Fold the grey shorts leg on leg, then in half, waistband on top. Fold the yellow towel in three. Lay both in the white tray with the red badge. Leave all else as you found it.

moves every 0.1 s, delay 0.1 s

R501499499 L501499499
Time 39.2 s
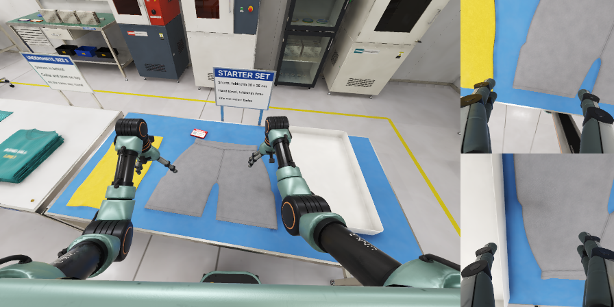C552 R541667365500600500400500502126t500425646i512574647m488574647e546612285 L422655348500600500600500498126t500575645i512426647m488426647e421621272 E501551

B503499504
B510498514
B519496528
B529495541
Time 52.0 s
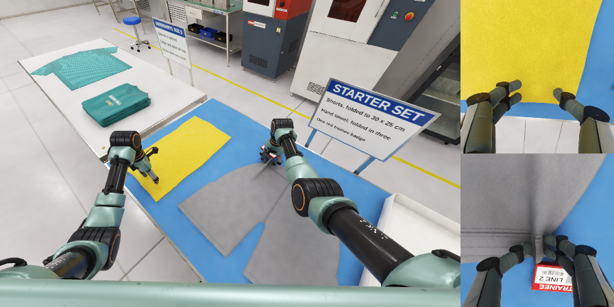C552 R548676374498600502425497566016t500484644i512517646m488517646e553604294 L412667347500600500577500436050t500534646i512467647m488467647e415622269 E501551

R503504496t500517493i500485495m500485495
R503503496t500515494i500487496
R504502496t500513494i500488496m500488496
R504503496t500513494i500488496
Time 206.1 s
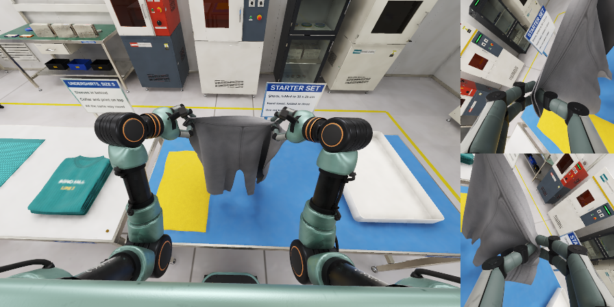C552 R536596354464554576543437565000t500490643i512505643m488506644e551627262 L467595356541554574538563433000t500505642i512492645m488493645e446627266 E501551

hold
hold
hold
hold
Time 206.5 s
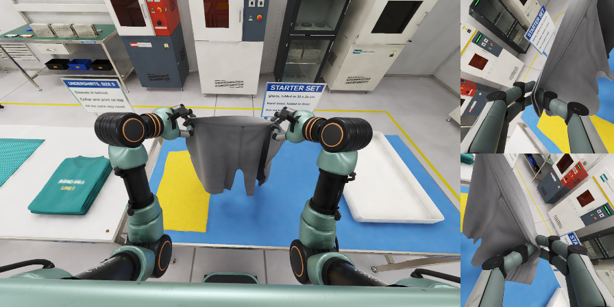C552 R536596354465554576543437565000t500490643i512505643m488506644e551627262 L467595356541554574538563433000t500505642i512492645m488493645e446627266 E501551

hold
hold
hold
hold
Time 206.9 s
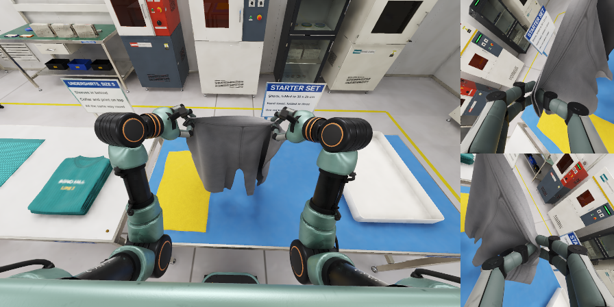C552 R536596354465554576543437565000t500490643i512505643m488506644e551627262 L467595356541554574538563433000t500505642i512492645m488493645e446627266 E501551

hold
hold
hold
hold
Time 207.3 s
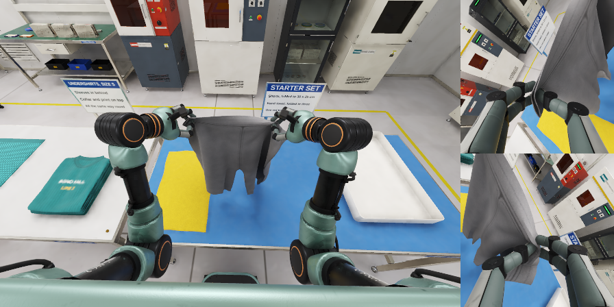C552 R536596354465554576543437565000t500490643i512505643m488506644e551627262 L467595356541554574538563432000t500505642i512492645m488493645e446627266 E501551

hold
hold
hold
hold
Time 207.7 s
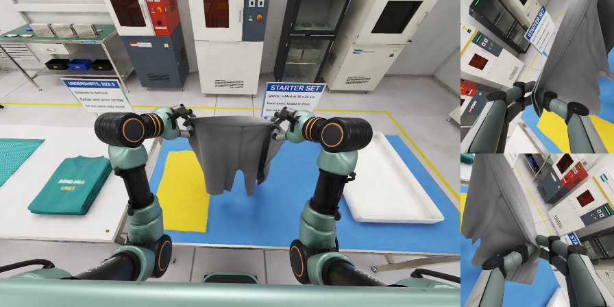C552 R536596354465554576543437565000t500490643i512505643m488506644e551627262 L467595356541554574538563432000t500505642i512492645m488493645e446627266 E501551

hold
hold
hold
hold
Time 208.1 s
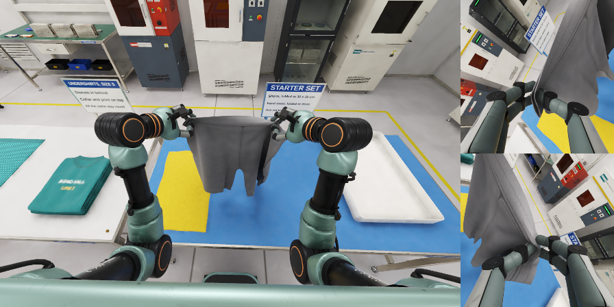C552 R536596354465554576543437565000t500490643i512505643m488506644e551627262 L467595356541554574538563433000t500505642i512492645m488493645e446627266 E501551

hold
hold
hold
hold
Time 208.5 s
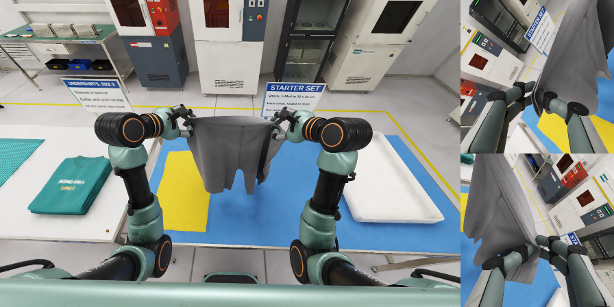C552 R536596354465554576543437565000t500490643i512505643m488506644e551627262 L467595356541554574538563432000t500505642i512492645m488493645e446627266 E501551

hold
hold
hold
hold
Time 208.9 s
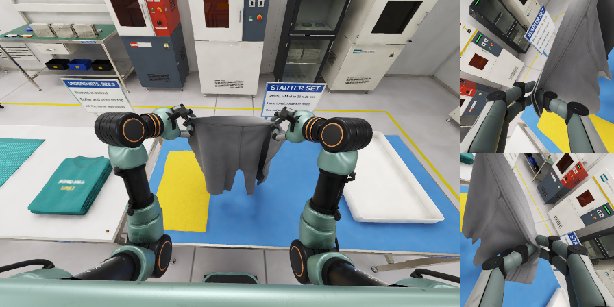C552 R536596354465554576543437565000t500490643i512505643m488506644e551627262 L467595356541554574538563433000t500505642i512492645m488493645e446627266 E501551

hold
hold
hold
hold
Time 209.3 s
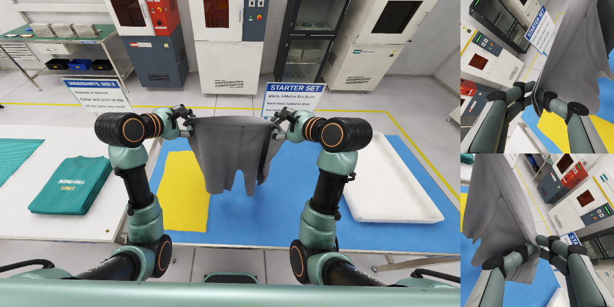C552 R536596354465554576543437565000t500490643i512505643m488506644e551627262 L467595356541554574538563432000t500505642i512492645m488493645e446627266 E501551

hold
hold
hold
B499499500
